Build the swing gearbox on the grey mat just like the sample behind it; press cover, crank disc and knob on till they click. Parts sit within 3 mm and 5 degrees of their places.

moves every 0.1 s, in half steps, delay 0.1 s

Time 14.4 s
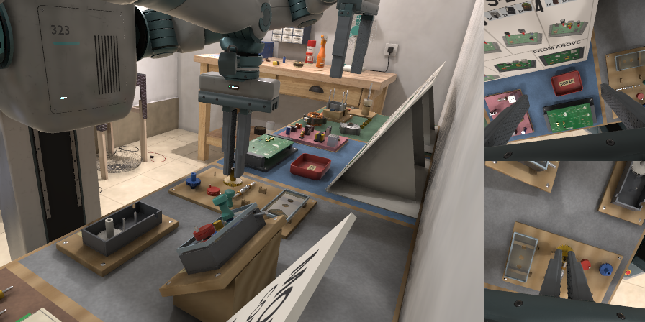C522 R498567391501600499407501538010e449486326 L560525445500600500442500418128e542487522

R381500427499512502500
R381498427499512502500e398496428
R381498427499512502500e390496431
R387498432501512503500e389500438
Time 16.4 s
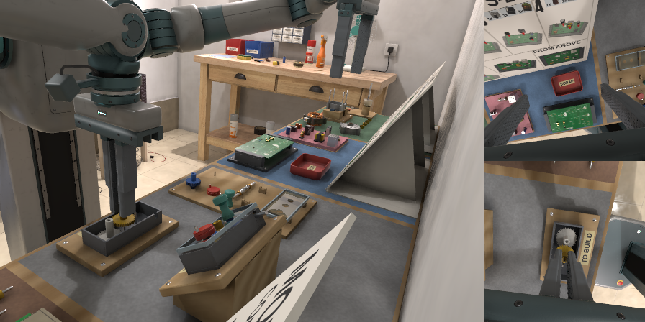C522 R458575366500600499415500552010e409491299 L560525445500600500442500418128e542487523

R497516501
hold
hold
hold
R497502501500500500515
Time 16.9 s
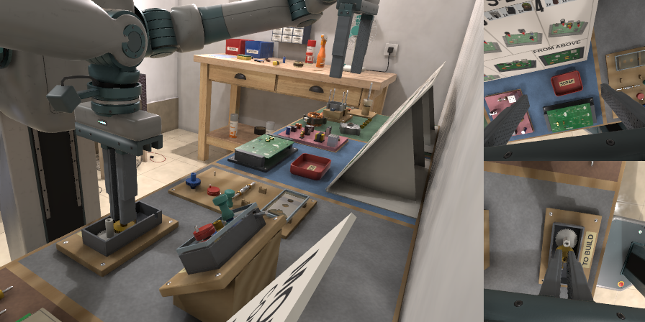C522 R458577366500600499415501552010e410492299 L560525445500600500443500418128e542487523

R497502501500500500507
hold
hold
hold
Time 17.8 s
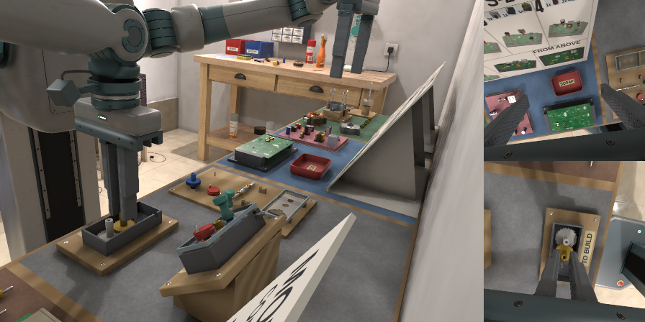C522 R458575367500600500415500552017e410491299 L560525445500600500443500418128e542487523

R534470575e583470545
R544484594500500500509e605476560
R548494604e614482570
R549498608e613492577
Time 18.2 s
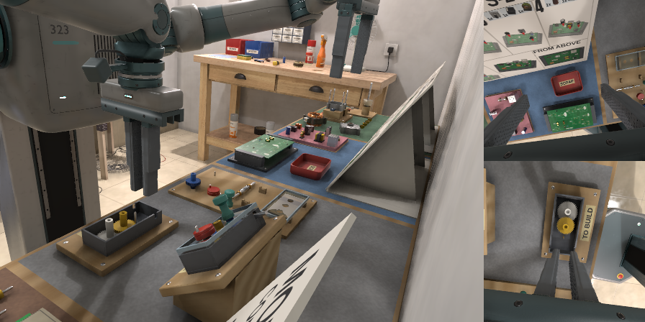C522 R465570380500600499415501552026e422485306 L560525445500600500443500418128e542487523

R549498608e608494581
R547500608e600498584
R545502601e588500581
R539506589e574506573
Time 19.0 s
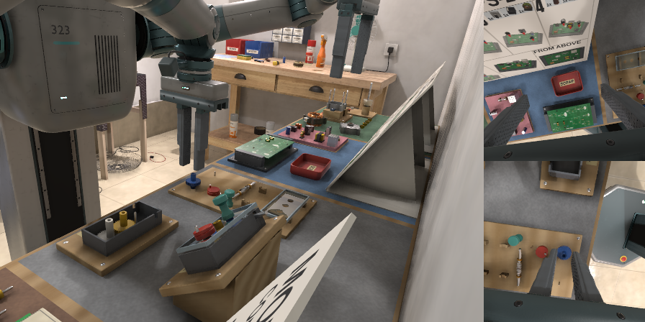C522 R479572411500600499415500552026e454484333 L560525445500600500443500418128e542487522

hold
R497498501500500500500
hold
hold
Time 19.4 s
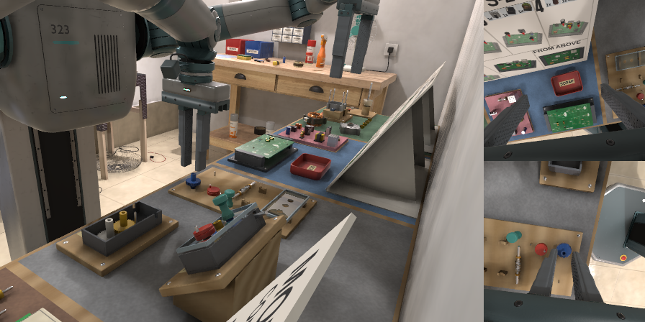C522 R480573412500600500414500552026e455485334 L560525445500600500443500418128e542487522

R499514497
R499528497
R499534497
R500528500
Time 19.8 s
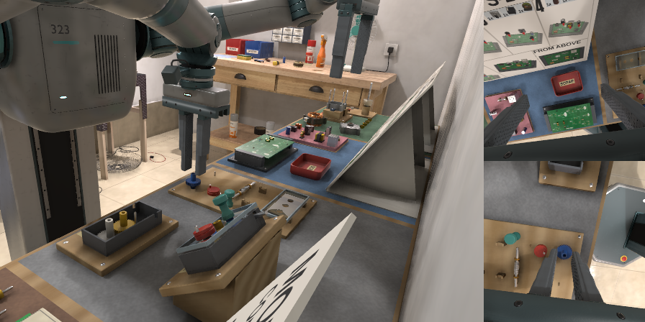C522 R480576412500600500414500552026e455486334 L560525445500600500443500418128e542487523

R498516499
hold
hold
R498498499501500498474
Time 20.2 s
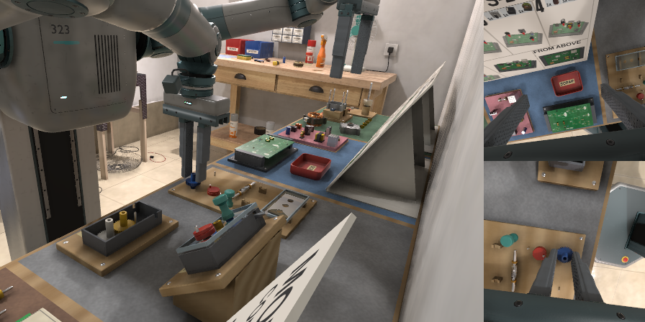C522 R480579412500600500414500552026e456489334 L560525445500600500443500418128e542487523

hold
hold
hold
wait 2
R497484501
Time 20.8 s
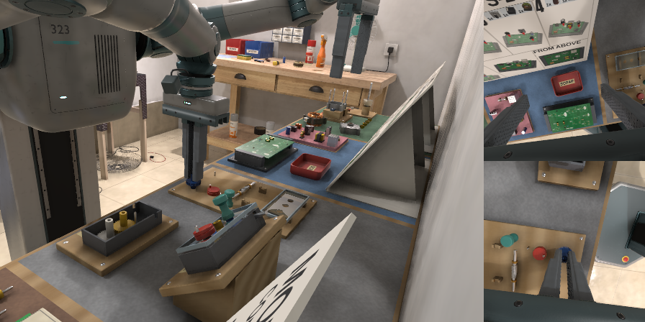C522 R480579411500600500414500552010e456489333 L560525445500600500443500418128e542487523

R496468498
R493448491
R488436478
R475442451
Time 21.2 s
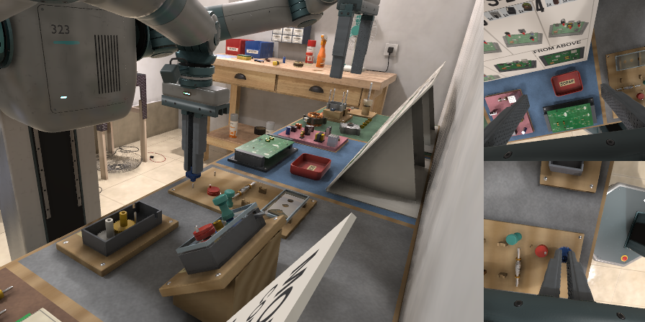C522 R480573411500600500414500552010e455486333 L560525445500600500443500418128e542487523

R462458424
R454480406e416492420
R451492398
R450498395
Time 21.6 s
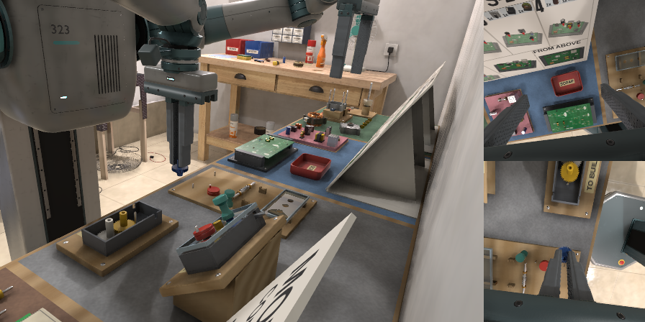C522 R474566397501600500414500552010e443482322 L560525445500600500442500418128e542487522

R447498396
R451500404
R455502415e409514443
R465506432e428512460
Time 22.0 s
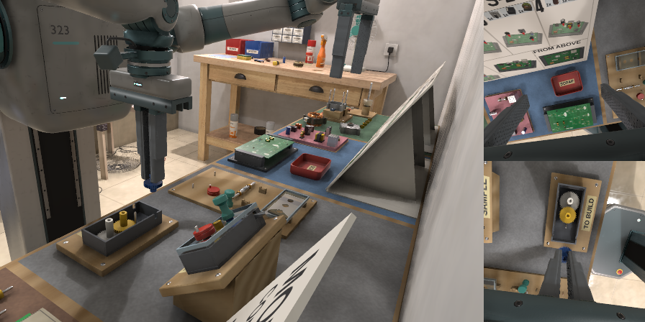C522 R465566380501600501414500552010e425484308 L560525445500600500443500418128e542487523

R473506450
R483506472
hold
hold
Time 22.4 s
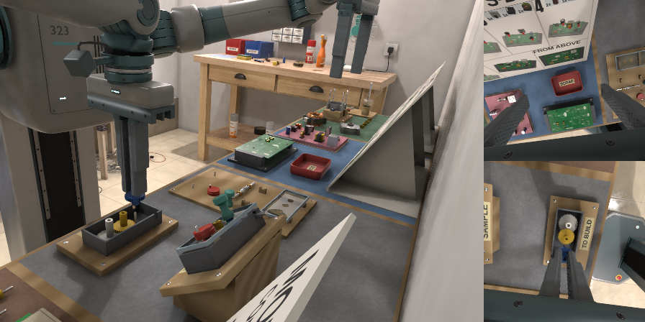C522 R461568371500600500414500552010e414486302 L560525445500600500443500418128e542487523

R498498499
hold
R498500499
R497506501
R497514501
R497520501
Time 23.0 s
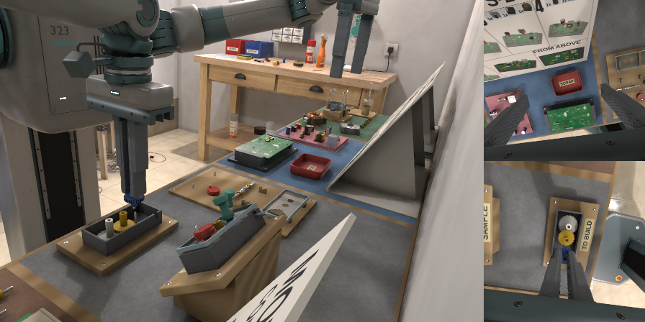C522 R461568371500600500414500552010e414486302 L560525445500600500442500418128e542487523

R498524499
R498526499
R498528499
R498528499
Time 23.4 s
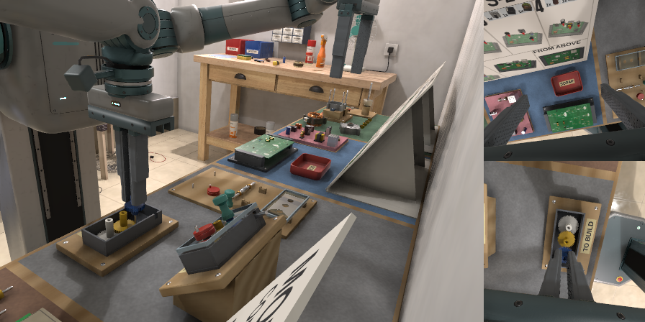C522 R461572371500600500414500552010e415489302 L560525445500600500442500418128e542487523

R498524499
R498516499
hold
hold
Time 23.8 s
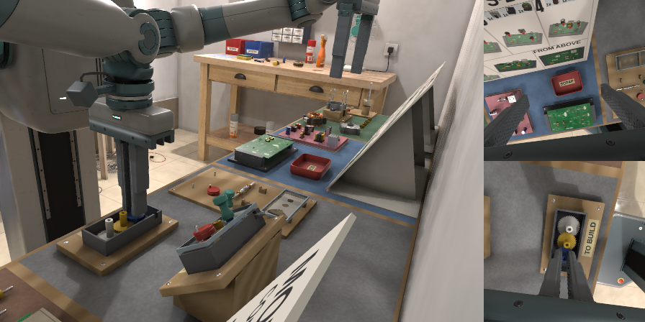C522 R461577371500600500414500552010e416492301 L560525445500600500443500418128e542487523

hold
R498500499500502500514
R498500499500502500507
hold
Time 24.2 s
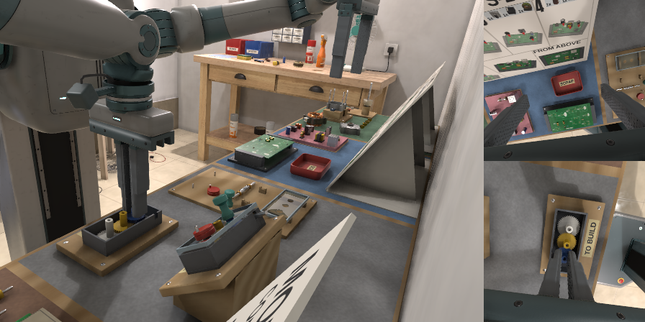C522 R461577371500600500415500552023e416493301 L560525445500600500443500418128e542487523

hold
hold
hold
R497484501
R501470503e498478504
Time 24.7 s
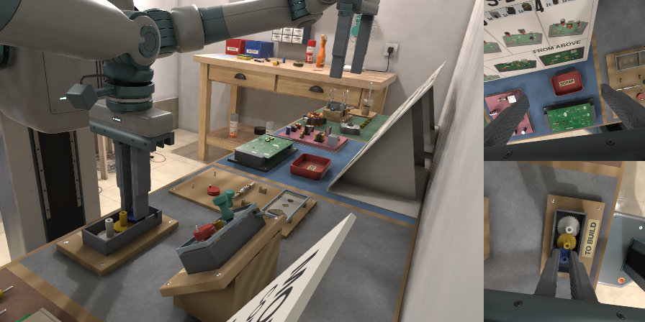C522 R461577371500600500415500553017e416493301 L560525445500600500442500418128e542487523

R519462516e521470517
R542466534e550472531
R569478554
R583490566
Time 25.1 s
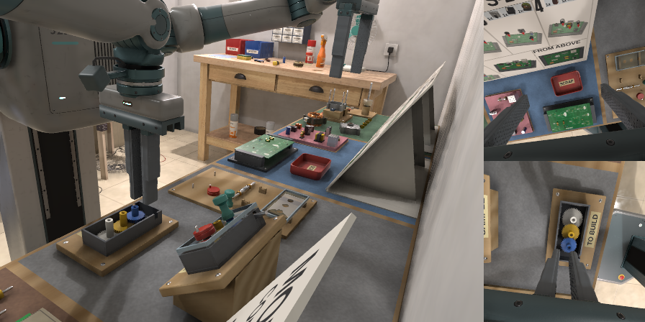C522 R466571375500600500415500553017e419488304 L560524445500600500443500418128e542487523

R592498572500498500500
R593498573
R595498573e595500575
R595498573
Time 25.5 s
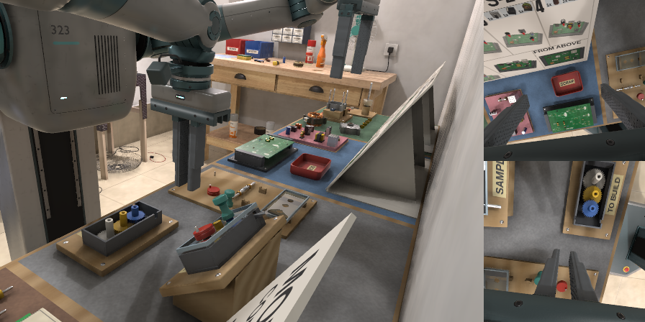C522 R482571387499600500415499552017e437488315 L560525445500600500443500418128e542487523

R587504568
R577508560
R558518543
R538522528
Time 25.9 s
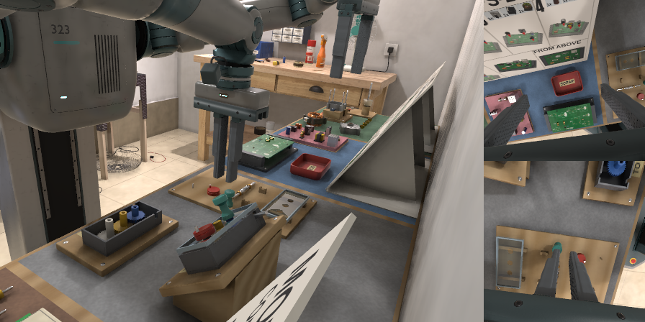C522 R498572399499600500415499552017e451488328 L560525445500600500443500418128e542487523

R518518514
hold
hold
hold
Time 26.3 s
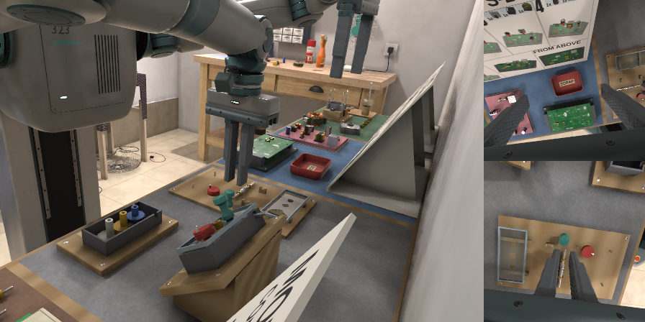C522 R502575402500600500414500552017e456491332 L560525445500600500442500418128e542487522

R497514501
R497530501
R496542500
R496540500
R496534500
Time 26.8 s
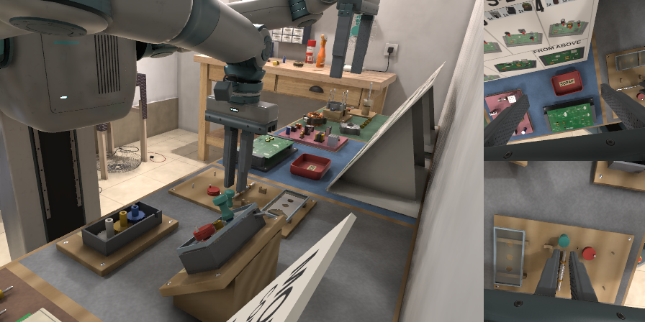C522 R502579402500600500414500552017e456494332 L560525445500600500443500418128e542487523

R496524498
hold
R496504498
hold
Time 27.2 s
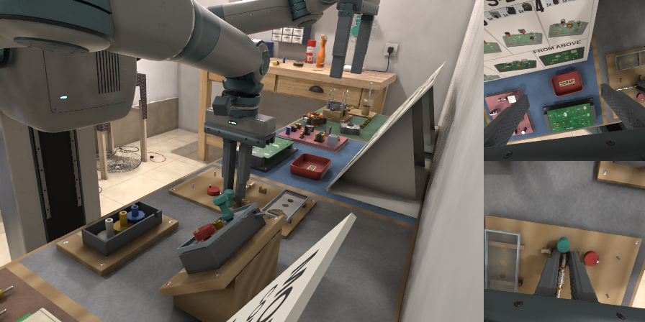C522 R502584402500600500414500552017e457497332 L560525445500600500443500418128e542487523

R497500501501500498483
hold
hold
hold
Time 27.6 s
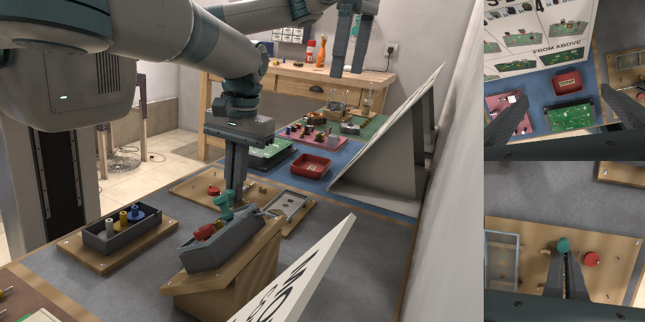C522 R501584402500600500414500552005e457497332 L560525445500600500443500418128e542487523

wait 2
R498484499
R496466498498496499500
R495444496496470498500
R489432489495440496500e482458491
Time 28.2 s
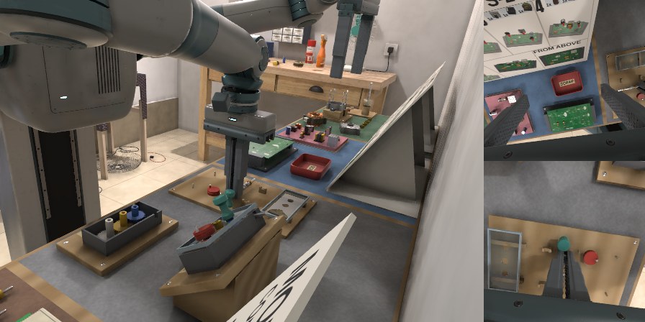C522 R501581402501600500413501550005e456496332 L560525445500600500443500418128e542487523

R471438466495420496500e463464468
R448456442495414496500e443476444
R430476424493412497500
R422490416491412496500
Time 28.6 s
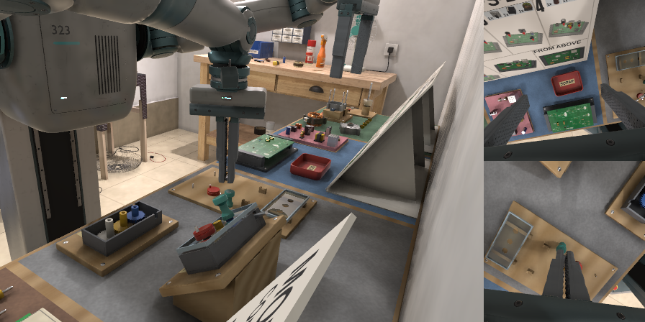C522 R496572395505600498400505505005e451489327 L560525445500600500442500418128e542487522

R420496415490412498500
R421498418489412500500
R426500422487412499500e414504437
R434502430487412499500e417504444
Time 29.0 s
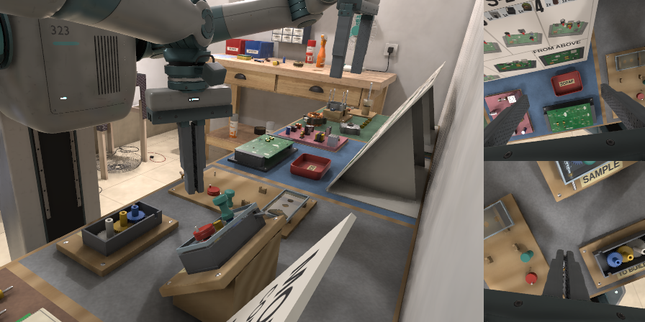C522 R482571380509600496413505452005e435490313 L560525445500600500442500418128e542487523

R447504444487420499500e431504457
R461508458489434500500e449508471
R478506476493458501500
hold
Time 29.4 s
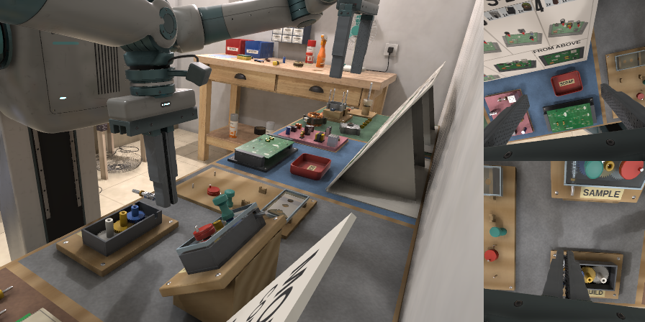C522 R474572371512599493444501417005e422490305 L560525445500600500443500418128e542487523

hold
L497498501
hold
hold
R498508499
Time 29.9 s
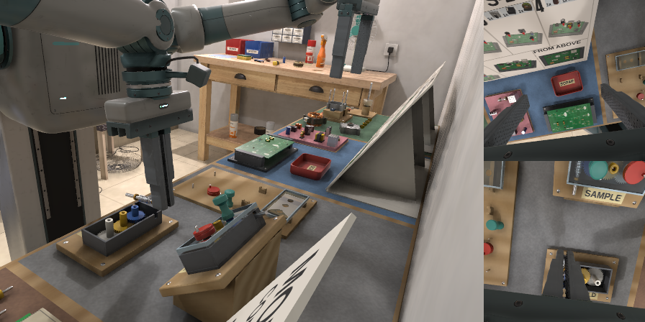C522 R473572370512599493448500415005e421490304 L560525445500600500442500418128e542487523

R497518501500498500500
R497520501
R495514502
R492506503
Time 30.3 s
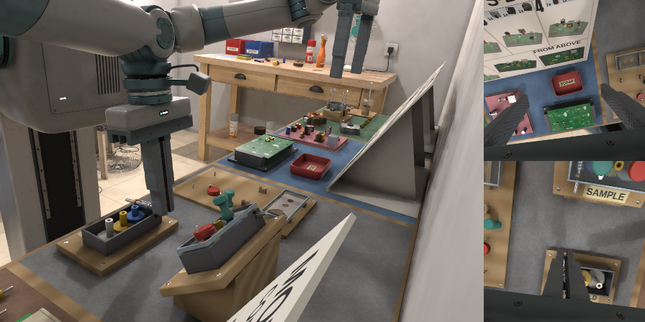C522 R473575370512599493448500414005e421492304 L560525445500600500442500418128e542487523

R492504503
R495508502506500507500
R497516501509500515500
R498522499511500520500
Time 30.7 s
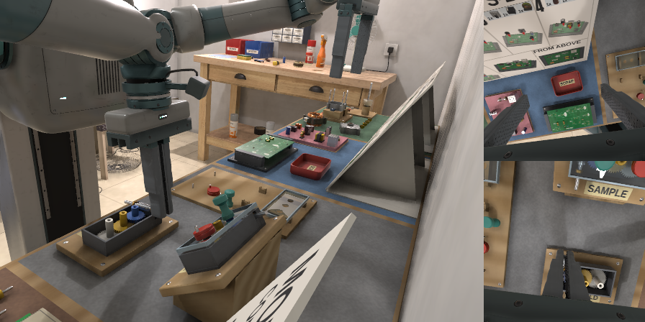C522 R473577370510599495449500414005e421493304 L560525445500600500443500418128e542487523

R498522499510500517500
R498514499
hold
hold
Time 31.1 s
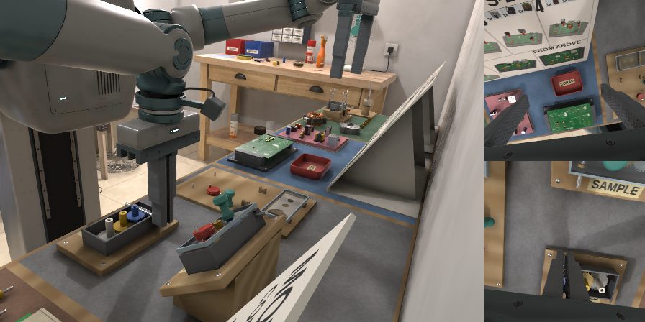C522 R473580370500600500448500414005e422497303 L560525445500600500443500418128e542487523

hold
hold
R498502499500500500515
R498502499500500500510
hold
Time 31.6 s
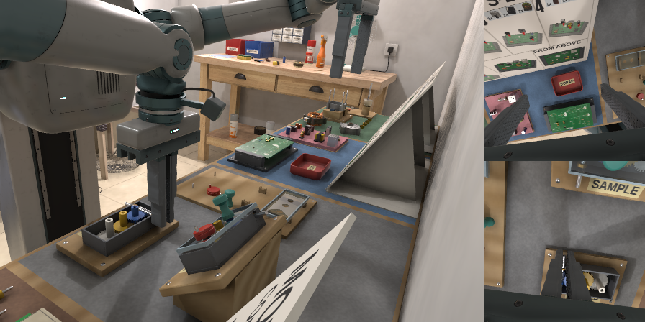C522 R473580370500600500448500414019e422497303 L560525445500600500443500418128e542487523

hold
hold
hold
R497482501500518500500
R501466503500536500500
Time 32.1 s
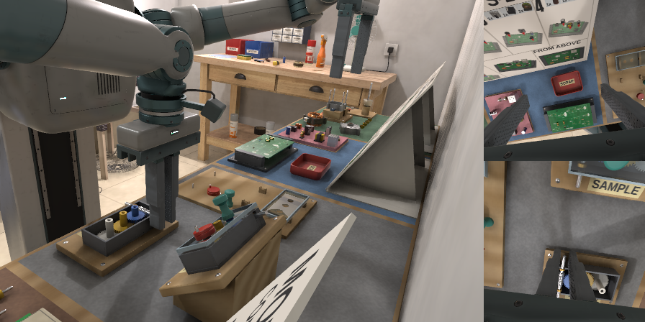C522 R473580370500600500448500415015e422498303 L560525445500600500443500418128e542487523

R516450509500554500500e512464513
R534446516500562500500e527458524
R564456528500566500500
R587474540500568500540
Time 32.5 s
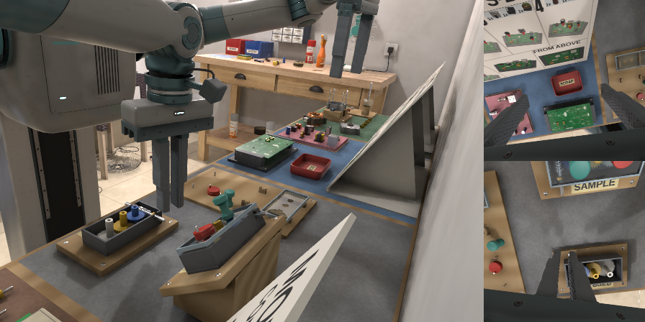C522 R477572372500600500423500436015e424492305 L560524445500600500443500418128e542487523

R604490547500568500540
R608496548500568500540
R608498546499568497516e585496572
R608498546499568497500e582498574
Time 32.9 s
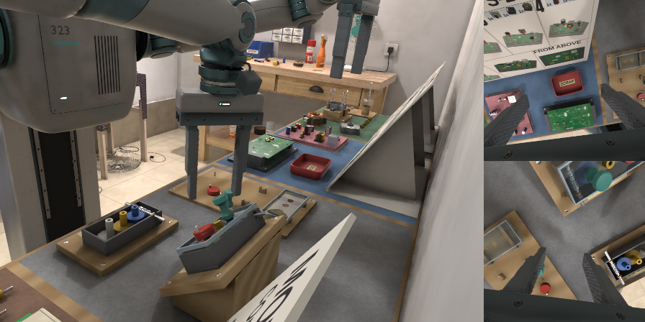C522 R495570380499600500404499473070e438489315 L560525445500600500443500418128e542487523

R610500549499566497500e579500577
R608502548499566497500e575506580
R598506545499568497500e566508577
R586508539499566497500e557512571
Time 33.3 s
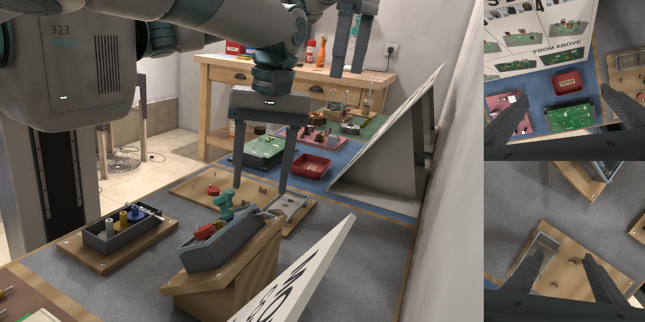C522 R515571389499600500401499515070e453489329 L560525445500600500443500418128e542487523

R566516529499560497500e544514557
R544522520500552496500
R522520509502534496500
hold
